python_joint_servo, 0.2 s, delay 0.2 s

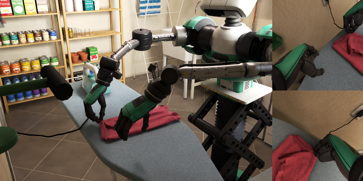R joints 97 23 -97 65 76 -58 50, 669 -72 913, -14 15 -98, 99 0 -14, 0, tips 16 43 122, 22 57 125, 5 55 125, -12 51 122, -28 53 109. L joints 106 43 -102 82 89 -50 29, 639 154 969, -6 -14 -99, -97 26 3, 51, tips 15 -14 124, 21 -80 125, 4 -80 125, -12 -81 122, -28 -83 109. Torso joints 239. Base. Camera 963 750 1388, -45 -80 -38, -87 50 -2
right.servo_j([1.693, 0.406, -1.686, 1.132, 1.333, -1.005, 0.881])
right.gripper.move(0.000)
right.move_thumb(0.016, 0.043, 0.122)
right.move_index(0.022, 0.057, 0.125)
right.move_middle(0.005, 0.055, 0.125)
right.move_ring(-0.012, 0.051, 0.122)
right.move_little(-0.028, 0.053, 0.109)
left.servo_j([1.853, 0.757, -1.775, 1.434, 1.546, -0.865, 0.513])
left.gripper.move(0.051)
left.move_thumb(0.015, -0.014, 0.124)
left.move_index(0.021, -0.080, 0.125)
left.move_middle(0.004, -0.080, 0.125)
left.move_ring(-0.012, -0.081, 0.122)
left.move_little(-0.028, -0.083, 0.109)
torso.move(0.239)
base.move(0.000, 0.000, 0.000)

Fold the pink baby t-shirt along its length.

right.servo_j([1.660, 0.484, -1.634, 1.192, 1.361, -0.918, 0.880])
right.move_thumb(0.017, 0.057, 0.116)
right.move_index(0.021, 0.045, 0.121)
right.move_middle(0.005, 0.051, 0.123)
left.servo_j([1.854, 0.756, -1.775, 1.434, 1.546, -0.866, 0.513])
left.move_little(-0.028, -0.084, 0.109)
